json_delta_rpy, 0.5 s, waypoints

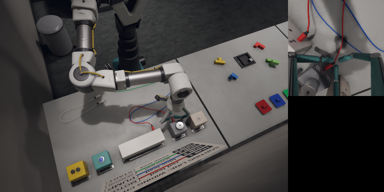R 627 -44 12, 12 -1 -99, -32 95 -4, 17, tips 0 -15 167, 13 8 167, -13 8 168. Base. Camera 815 -343 910, -36 23 -90, 45 89 5

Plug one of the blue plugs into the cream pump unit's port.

{"arm": {"position": {"x": -26.0, "y": 7.0, "z": 30.3}, "rotation": {"roll": -1.7, "pitch": 2.0, "yaw": 19.1}, "grip": 0.12, "thumb": {"thumb_x": 0.0, "thumb_y": -1.7, "thumb_z": 0.0}, "index": {"index_x": 1.8, "index_y": 0.8, "index_z": 0.0}, "middle": {"middle_x": -1.8, "middle_y": 0.8, "middle_z": 0.0}}, "base": {"forward": 0.1, "left": 0.2, "turn_left": 0.0}}
